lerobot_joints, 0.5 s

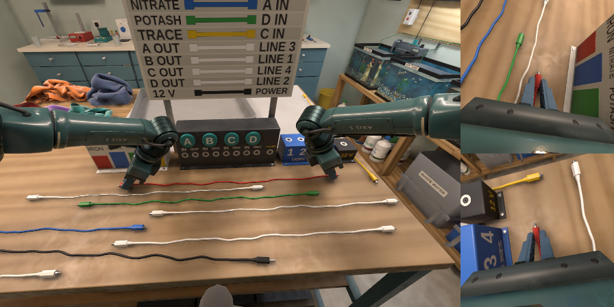R joints 102 34 -124 82 -98 85 -45, 534 -329 871, 2 -50 -87, -100 -3 0, 12. L joints 97 22 -121 76 -99 97 -33, 530 266 871, -3 63 -77, 100 5 1, 12. Torso joints 357. Base. Camera 116 -5 1296, 78 -4 -62, -6 -100 0
{"right_j1.pos": 101.8, "right_j2.pos": 34.4, "right_j3.pos": -124.1, "right_j4.pos": 81.9, "right_j5.pos": -98.0, "right_j6.pos": 85.3, "right_j7.pos": -44.7, "right_grip.pos": 11, "left_j1.pos": 96.9, "left_j2.pos": 22.0, "left_j3.pos": -120.7, "left_j4.pos": 76.4, "left_j5.pos": -99.2, "left_j6.pos": 96.9, "left_j7.pos": -33.3, "left_grip.pos": 11, "t1.pos": 356.6, "forward.pos": 0.0, "left.pos": 0.0, "turn_left.pos": 0.0}

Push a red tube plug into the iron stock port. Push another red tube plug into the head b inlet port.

{"right_j1.pos": 110.6, "right_j2.pos": 33.8, "right_j3.pos": -120.0, "right_j4.pos": 91.2, "right_j5.pos": -96.2, "right_j6.pos": 91.0, "right_j7.pos": -49.7, "right_grip.pos": 0, "left_j1.pos": 105.9, "left_j2.pos": 32.8, "left_j3.pos": -114.4, "left_j4.pos": 85.5, "left_j5.pos": -94.7, "left_j6.pos": 97.7, "left_j7.pos": -27.8, "left_grip.pos": 0, "t1.pos": 356.7, "forward.pos": -0.1, "left.pos": 0.3, "turn_left.pos": 0.0}
